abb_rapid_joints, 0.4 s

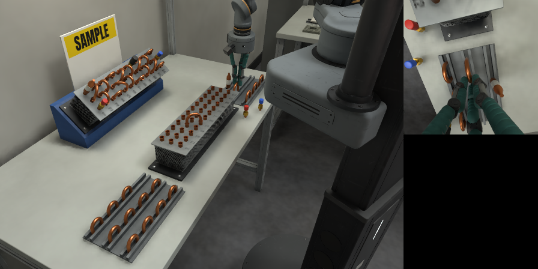R joints 43 -36 65 98 -5 19 23, 552 -147 72, 1 0 -100, 56 83 0, 12. Torso joints 871. Base. Camera -292 692 678, 64 -49 -60, -61 -79 0
MoveAbsJ [42.7,-36.5,64.6,98.3,-5.0,19.2,23.5], vmax, fine, tool0;
g_MoveTo 11.5;
Set_torso [870.9];
Set_base [0.0,0.0,0.0];

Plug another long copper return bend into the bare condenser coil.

MoveAbsJ [41.6,-43.5,49.3,108.5,-6.9,25.6,22.5], vmax, fine, tool0;
g_MoveTo 0.0;
Set_base [-0.2,-0.1,0.0];
